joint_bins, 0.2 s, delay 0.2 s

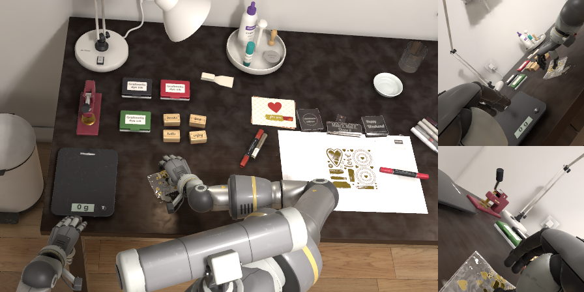R joints 33 59 -41 118 -17 -60 86, 613 -308 780, 44 -13 -89, 85 -25 46, 28, tips 13 21 104, 17 62 105, 3 62 105, -10 62 102, -23 64 92. L joints 69 51 -60 120 65 -38 -2, 579 41 884, 18 -33 -93, -44 82 -37, 81, tips 13 10 103, 18 -89 104, 3 -89 105, -11 -90 102, -24 -88 86. Torso joints 169. Camera -20 426 2360, 31 -48 -82, -72 -68 12

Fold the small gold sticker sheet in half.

132 113 127 125 115 99 130 60 128 135 126 128 125 127 128 127 127 128 123 128 128 123 128 128 128 128 129 128 128 128 255 128 128 128 128 128 128 128 128 128 128 128 128 128 128 128 127
